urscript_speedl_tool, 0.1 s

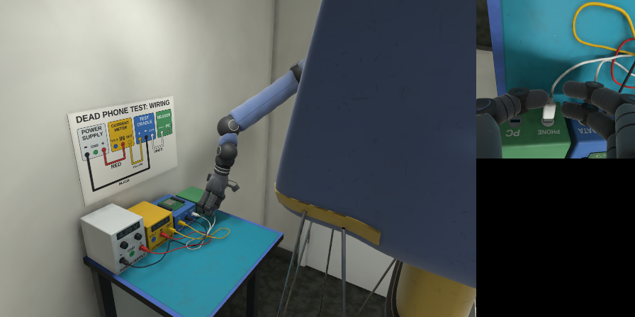R -104 621 1024, -26 96 -5, -43 -16 -89, 16, tips 0 -20 159, 15 18 160, -15 18 160. Camera 660, 0 35 94, 100 -1 0

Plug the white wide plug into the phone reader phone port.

speedl(in_tool([-0.005, 0.005, -0.005, 0.00, 0.00, 0.00]), a=5)
rq_move(228)
set_thumb([0.000, 0.000, 0.000])
set_index([0.000, 0.000, 0.000])
set_middle([0.000, 0.000, 0.000])
